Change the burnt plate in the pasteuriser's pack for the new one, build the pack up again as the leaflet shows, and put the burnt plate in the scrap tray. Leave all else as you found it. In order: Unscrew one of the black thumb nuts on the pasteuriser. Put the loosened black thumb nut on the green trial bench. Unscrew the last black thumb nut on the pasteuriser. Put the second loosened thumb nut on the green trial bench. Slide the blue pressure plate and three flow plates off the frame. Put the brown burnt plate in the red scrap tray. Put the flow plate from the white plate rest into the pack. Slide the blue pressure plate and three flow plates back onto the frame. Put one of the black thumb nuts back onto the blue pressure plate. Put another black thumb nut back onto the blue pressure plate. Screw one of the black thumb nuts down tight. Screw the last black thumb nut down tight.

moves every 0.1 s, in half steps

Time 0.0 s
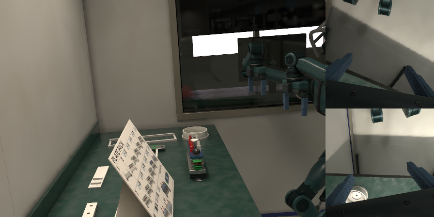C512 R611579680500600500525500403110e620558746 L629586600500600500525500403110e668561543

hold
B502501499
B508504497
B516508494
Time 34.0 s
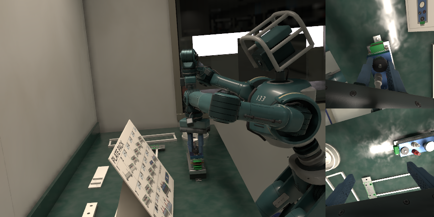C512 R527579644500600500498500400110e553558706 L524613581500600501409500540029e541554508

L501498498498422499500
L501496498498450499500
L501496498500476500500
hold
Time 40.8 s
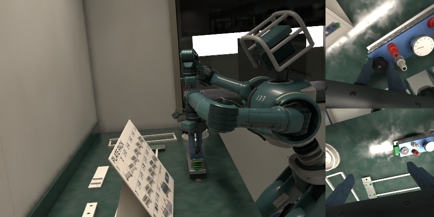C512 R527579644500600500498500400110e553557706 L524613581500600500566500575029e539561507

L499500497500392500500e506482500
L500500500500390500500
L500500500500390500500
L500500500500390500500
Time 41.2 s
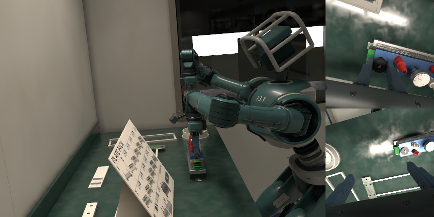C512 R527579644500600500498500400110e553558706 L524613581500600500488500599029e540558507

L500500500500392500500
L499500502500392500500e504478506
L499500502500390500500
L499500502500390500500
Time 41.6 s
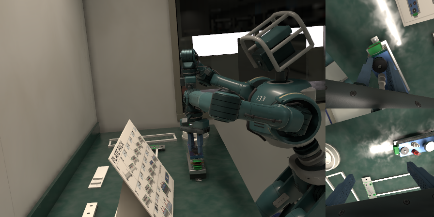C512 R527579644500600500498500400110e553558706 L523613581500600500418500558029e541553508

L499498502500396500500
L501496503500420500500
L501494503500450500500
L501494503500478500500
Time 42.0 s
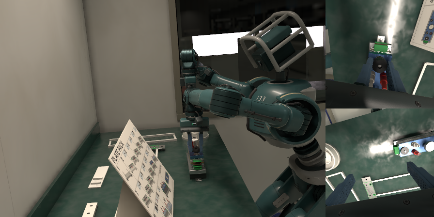C512 R526579644500600500498500400110e553558706 L523612581500600499400500510029e542551508

hold
L499498502502500501500
hold
hold
L501496503
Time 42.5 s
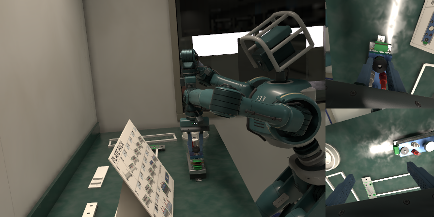C512 R527579644500600500498500400110e553558706 L523612581499600500400500508029e542550508

L501492503
L502490501
L502490501
hold
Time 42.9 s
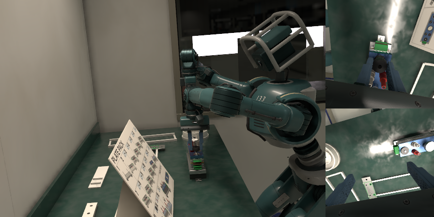C512 R526579644500600500498500400110e553558706 L524611581499600500400499509029e542550508

hold
hold
L502488501501500498500
L503476499501502498500
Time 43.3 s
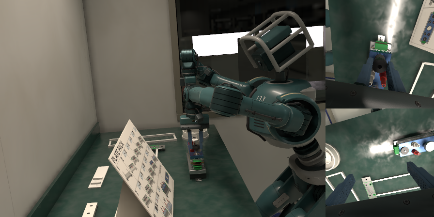C512 R526579644500600500498500400110e553558706 L524609581500600500400500509029e543549508

L503472497500508500500
L504474493500514500500
L502474492500518500500
L501476492500516500500
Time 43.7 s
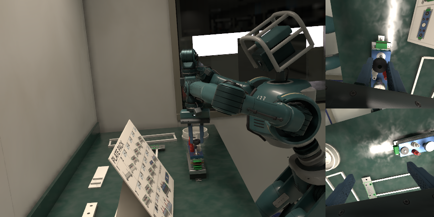C512 R527579644500600500498500400110e553558706 L524603579500600500402500520029e544548507

L499484496500510500500
hold
hold
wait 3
L502502501
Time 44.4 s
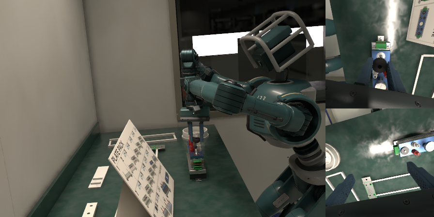C512 R527579644500600500498500400110e553558706 L524602579500600500403500523029e544547506

hold
L500502500
hold
hold
R501504496500516500460e510484503 L505506470
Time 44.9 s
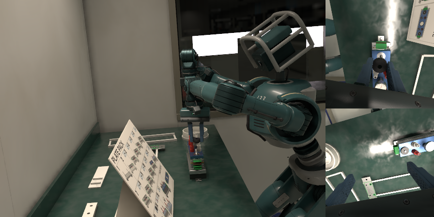C512 R527579644500600500498500400110e553558706 L525602579500600500403500523029e544547506

R500506494500532500460e519468506 L511514439e530508445
R501504492500536500460e522462505 L516516423
R500506494500536500460e522460503 L518520426
R498506493500538500460e523460499 L514536437
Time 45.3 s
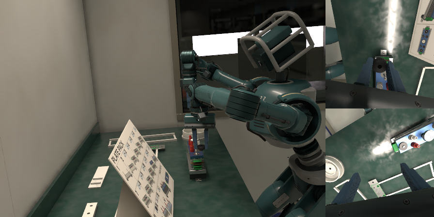C512 R527580643500600500476500403085e557550707 L527605566500600501403499523029e553551493

R498506493500538500462 L512554451
R498506493500536500500e507486498 L513564454
R498506493500536500500 L512564458
R501506492499536502500 L509562473
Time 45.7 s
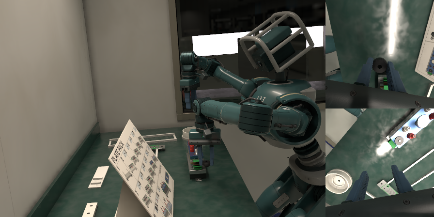C512 R526582641500600500449500414049e559545706 L530617555500600500403500523029e558559484

R500508494500536500500 L506562489
R497508495500538500500 L504562495
R498508493500536500500 L502558494
R501508492500536500500 L501548496
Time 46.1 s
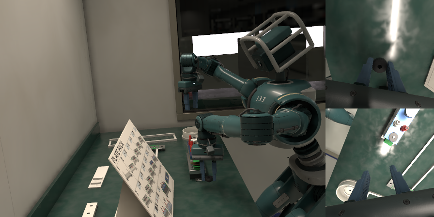C512 R526584640500600500425500434042e559545705 L531633552500600500403500523029e558565482

R501508492500536500500e503488497 L500538500e492508504
R500506494500536500500 L499526502
R502506494500536500500 L499514502
R502508494500536500500
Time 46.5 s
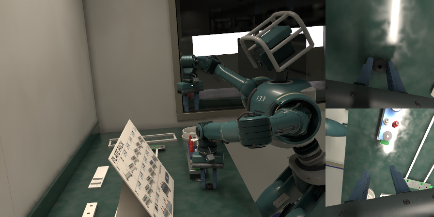C512 R526585638500600500409500458042e559543704 L531639552500600500403500523029e557567483

R500506494500534500500
R499504496500522500500
hold
hold
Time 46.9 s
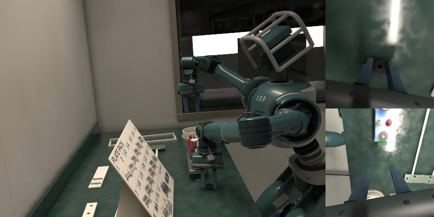C512 R526586637500600500404500474042e559542703 L531639552500600500403500523029e557567483

hold
R499502497500516500500 L500502500500500500515
R497504495500532500500 L500498500
R498506493500536500500 L501484498
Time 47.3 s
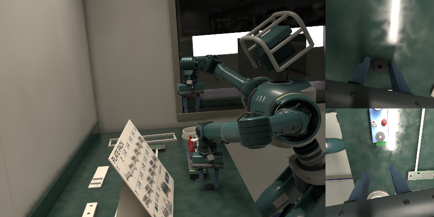C512 R526587637500600500401500489042e559542703 L531638552500600500403500523044e557567483

R498506493499536502500e504488495 L501468498
R500506494499536502500 L500462500
R499506496500536500500 L501462503500500500478
R497508495500538500500 L511458506
